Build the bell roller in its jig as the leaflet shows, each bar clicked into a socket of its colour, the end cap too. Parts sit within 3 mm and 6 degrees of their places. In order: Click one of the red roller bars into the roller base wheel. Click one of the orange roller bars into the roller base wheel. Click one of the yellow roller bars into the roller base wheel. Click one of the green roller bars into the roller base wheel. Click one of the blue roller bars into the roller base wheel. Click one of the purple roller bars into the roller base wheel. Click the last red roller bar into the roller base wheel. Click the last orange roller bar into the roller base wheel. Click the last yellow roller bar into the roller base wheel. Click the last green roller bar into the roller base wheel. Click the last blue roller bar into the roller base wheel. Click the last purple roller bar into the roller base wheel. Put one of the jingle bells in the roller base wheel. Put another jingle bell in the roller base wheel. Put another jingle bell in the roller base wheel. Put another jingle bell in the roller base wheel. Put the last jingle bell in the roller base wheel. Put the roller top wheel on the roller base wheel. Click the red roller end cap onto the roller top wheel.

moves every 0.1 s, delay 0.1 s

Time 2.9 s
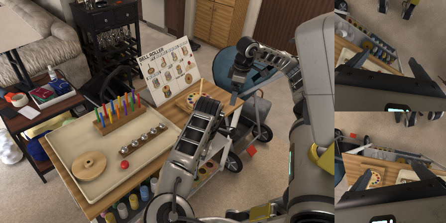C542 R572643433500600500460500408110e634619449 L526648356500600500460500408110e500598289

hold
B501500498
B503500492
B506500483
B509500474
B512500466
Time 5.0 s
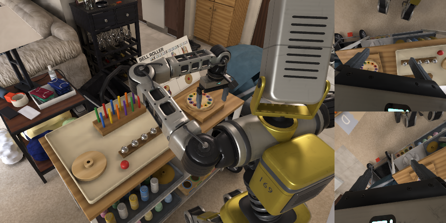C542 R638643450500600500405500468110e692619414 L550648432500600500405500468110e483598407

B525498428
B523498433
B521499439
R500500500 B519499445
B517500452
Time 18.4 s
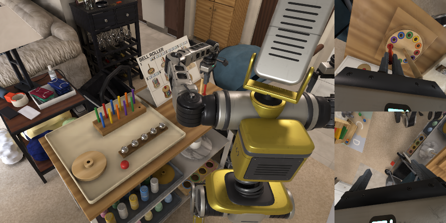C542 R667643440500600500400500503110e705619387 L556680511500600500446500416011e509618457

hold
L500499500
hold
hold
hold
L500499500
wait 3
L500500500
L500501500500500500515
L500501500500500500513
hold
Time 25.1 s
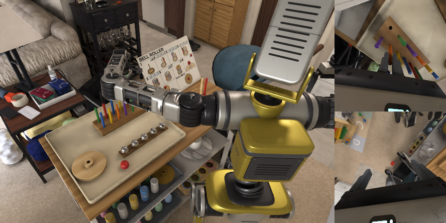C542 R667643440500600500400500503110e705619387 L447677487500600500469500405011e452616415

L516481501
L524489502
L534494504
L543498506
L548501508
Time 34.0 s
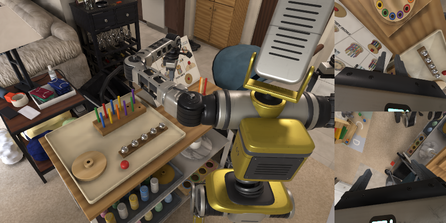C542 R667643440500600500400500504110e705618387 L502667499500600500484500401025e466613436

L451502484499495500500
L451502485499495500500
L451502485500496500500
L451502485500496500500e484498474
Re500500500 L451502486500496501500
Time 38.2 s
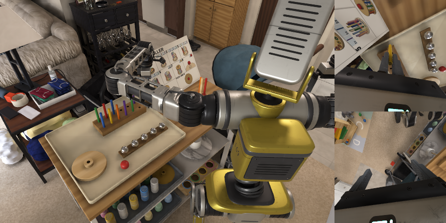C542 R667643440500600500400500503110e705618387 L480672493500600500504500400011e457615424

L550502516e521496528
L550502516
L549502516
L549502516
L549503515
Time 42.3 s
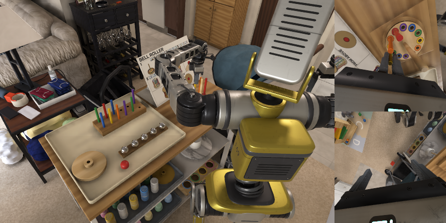C542 R667643440500600500400500503110e705618387 L542680512500600500504500400011e499619455

L499507500
hold
hold
L500501500
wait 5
L499501500
L499500500
hold
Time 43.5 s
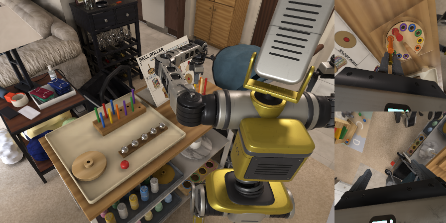C542 R667643440500600500400500503110e705618387 L542680512500600500504500400011e498619455

L500499500
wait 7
L500500500500500500514
hold
hold
hold
hold
hold
L500496500
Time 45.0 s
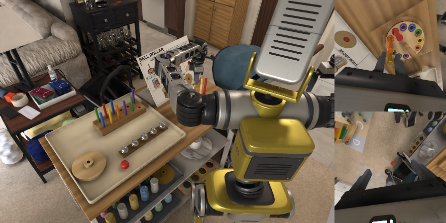C542 R667643440500600500400500503110e705618387 L542680512500600500504500400025e499619455

L500491500
L500482500
L498477499500499500500
L493476497
L487479495500498500500
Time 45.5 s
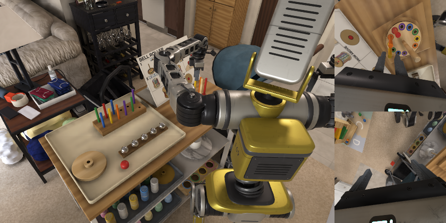C542 R667643440500600500400500503110e705618387 L541671512500600500505500400025e497614454

L477485491500496500500
L468491487499494500500
L459497484499493500500
L454500482500492500500
L452502481500491500500
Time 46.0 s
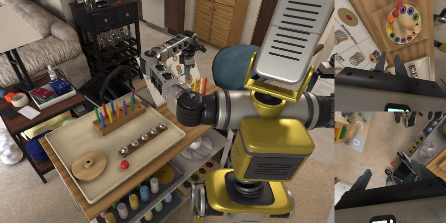C542 R667643440500600500400500503110e705618387 L522666504500600500516500401025e480612446

L452502481500492500500
L452502481499492500500
L451502480499492500500
L451502480500492500500
L452502481500491500500
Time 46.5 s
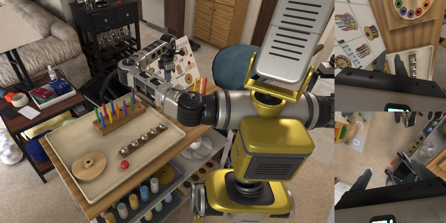C542 R667643440500600500400500504110e705618386 L496667494500600500531500405025e462614430

L452502481499491500500
L452503481499492500500
L453503482500492500500
L454503482500492501500
L456505483500492501500
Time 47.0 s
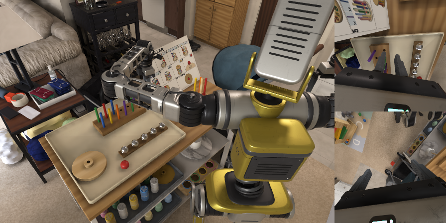C542 R667643440500600500400500504110e705618387 L470669484500600500545500411025e452615414

L460508485500493500500
L468513488500495500500
L477518490500496500500
L487523494
L494526497
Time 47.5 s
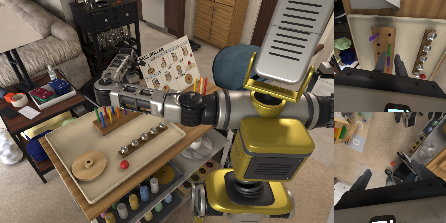C542 R667643440500600500400500503110e705618387 L455677478500600500553500415025e448617406

L498525499e500501503
L500521500
L500514501
L500509500
L500504500
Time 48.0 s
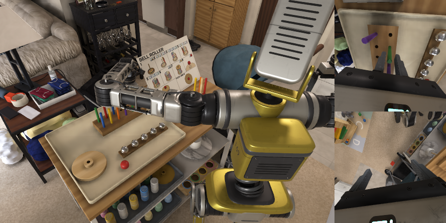C542 R667643440500600500400500503110e705617386 L454687478500600500553500415025e449618407

hold
hold
L500500500500500500475
hold
hold
hold
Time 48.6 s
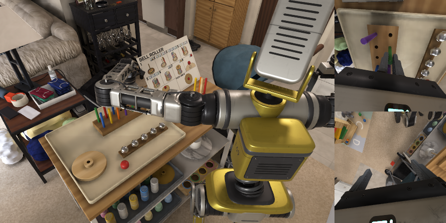C542 R667643440500600500400500503110e705617386 L454687478500600500553500415011e449618407

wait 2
L500495500
L500490500
L501481500
L501475500
L503472501499499500500
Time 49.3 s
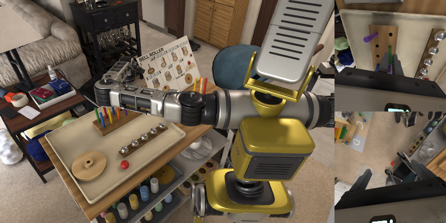C542 R667643440500600500400500503110e705617386 L455681478500600500553500415011e448617406

L507474502
L516481506500498500500
L524489509500497500500
L534496512500495500500
L542500516500494500500
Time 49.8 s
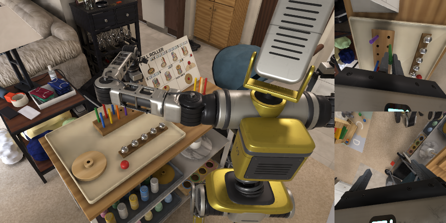C542 R667643440500600500400500503110e705617386 L463671480500600500557500418011e450615411

Re501500500 L547502517500493500500e512497527
L549502517500493500500
L549500518500493500500
L548501518500493500500
L548502518500493499500
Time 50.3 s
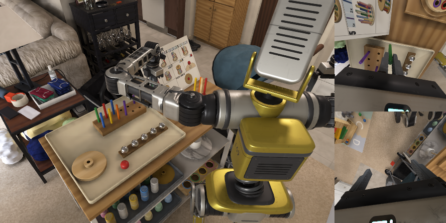C542 R667643440500600500400500503110e705617386 L488671490500600499567500426011e459615427

L549502518501494499500
L549501518501494500500
L549501518500493500500e532497530
L547501518500493500500
L543500517501494500500
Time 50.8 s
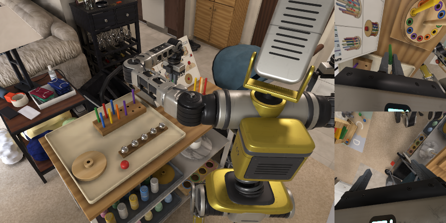C542 R667643440500600500400500503110e705618387 L515672499500600499576500435011e475614443

L538501514501495500500
L533502511500495500500
L527501509500496500500
L521500507500497500500
L513500505
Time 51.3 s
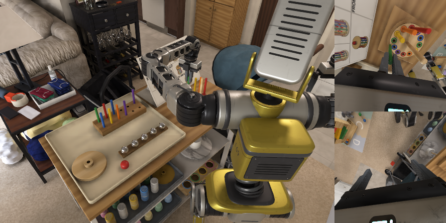C542 R667643440500600500400500504110e705618387 L533673506500600500582500442011e488615451

L508501503
L503502501
L501503500
L500504500
L500503500
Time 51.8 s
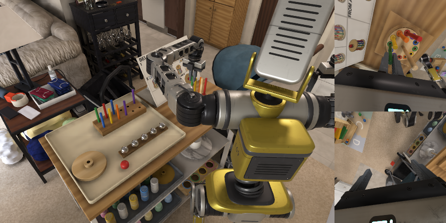C542 R667643440500600500400500503110e705618387 L536674507500600500582500443011e490615452

hold
hold
L500501500500499500500
L500503501
L500504501
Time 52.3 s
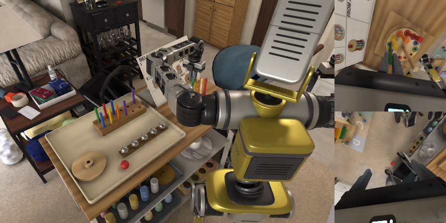C542 R667643440500600500400500503110e705618387 L536675507500600500583500443011e490616452

L500505501
L500505500
L500505500
L500504500
L500504500
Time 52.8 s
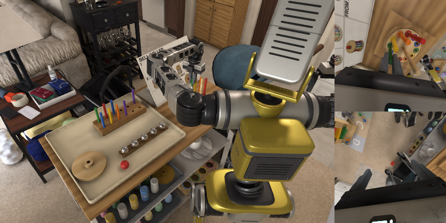C542 R667643440500600500400500503110e705618387 L536677507500600500582500443011e491617452

L500504500
L500503500
L500503500
L500503500
L500503500
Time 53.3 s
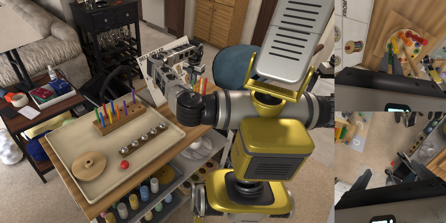C542 R667643440500600500400500503110e705618387 L536679507500600500582500443011e491618452

L500503500
L500503500
L500503500
L500504500
L500504500
L500505500
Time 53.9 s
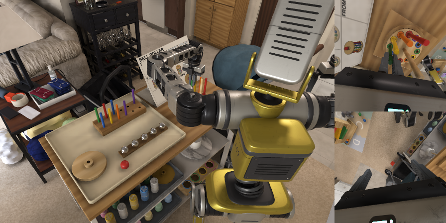C542 R667643440500600500400500503110e705618387 L536680507500600500582500443011e491618452

L500506500
L500507500
hold
L500501500
hold
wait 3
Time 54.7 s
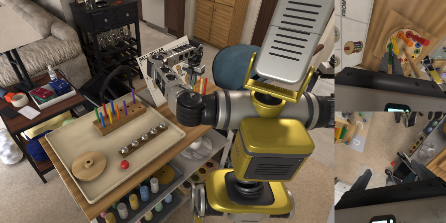C542 R667643440500600500400500504110e705618387 L536680507500600500582500443011e491618452

hold
L500500500500500500500
hold
L500499500
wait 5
L500499500
hold
hold
hold
L500500500500500500514
hold
hold
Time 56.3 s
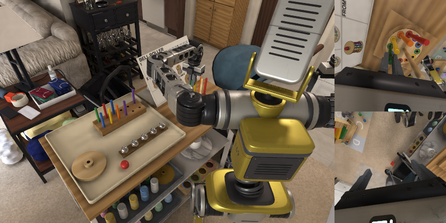C542 R667643440500600500400500503110e705618387 L536680507500600500582500443025e490618452

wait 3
L500497500
L500492500
L500483499
L499477499
L494476498
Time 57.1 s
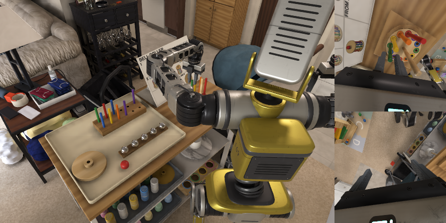C542 R667643440500600500400500503110e705618387 L536675507500600500582500443025e490615452

L487480496
L477486493500499500500
L468491489500498500500
L459497486500498500500
L453501485499498500500
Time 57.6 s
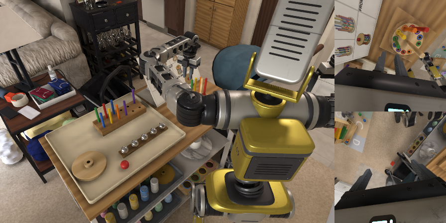C542 R667643440500600500400500503110e705618386 L524666503500600501583500445025e478612445

L451503485499498500500
L452502485500498500500
L453502484500497500500
L452502484
L452502484500498500500
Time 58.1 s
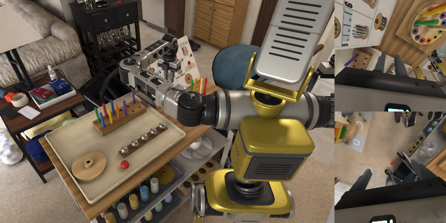C542 R667643440500600500400500503110e705618386 L498668495500600500586500449025e462614430

L452502484500498500500
L452502483499497500500
L452501483
L453501484500498501500
L453501484500498501500
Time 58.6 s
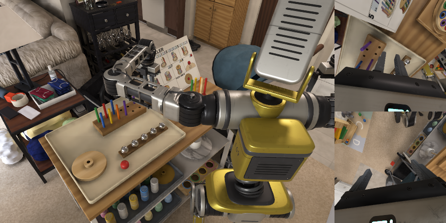C542 R667643440500600500400500504110e705618386 L472668486500600500588500452025e452615415

L452502484500497500500
L452502484500497500500
L453502484500498500500
L454502484500498500500
L458504485500498500500
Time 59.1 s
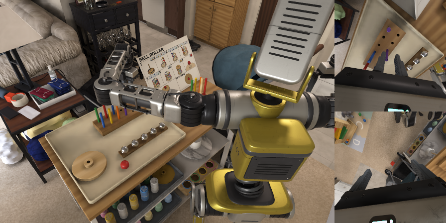C542 R667643440500600500400500503110e705618386 L447669477500600500590500456025e448616404

L463508487500498501500
L471513491
L479519493
L488524497500499500500
L496526499
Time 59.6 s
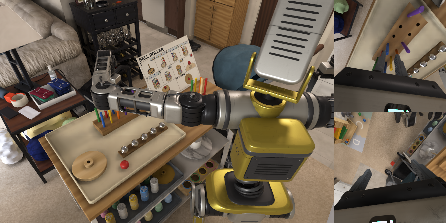C542 R667643440500600500400500503110e705618386 L430676472500600500591500458025e447617402

L499524500
L500520500e500500503
L500513500
L500507500
L500504499
